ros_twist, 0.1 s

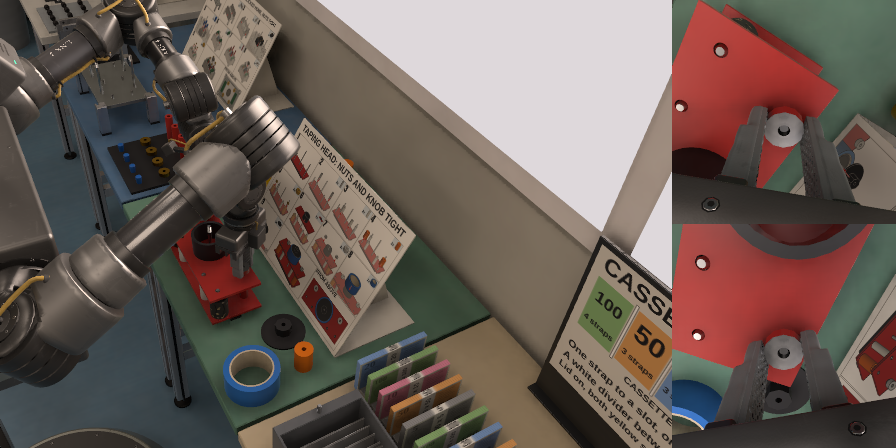R 457 -23 106, 0 0 -100, 82 57 0, 26. L 456 168 105, 0 0 -100, 94 33 0, 26. Camera 105 -903 1064, 40 63 -66, 87 -49 6

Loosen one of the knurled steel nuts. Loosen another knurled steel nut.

right_twist: {linear: {x: 0.002, y: 0.001, z: -0.009}, angular: {x: 0.03, y: -0.07, z: 2.25}}
right_gripper: {position: 0.000}
left_twist: {linear: {x: -0.011, y: 0.000, z: 0.001}, angular: {x: 0.01, y: 0.02, z: 2.25}}
left_gripper: {position: 0.000}
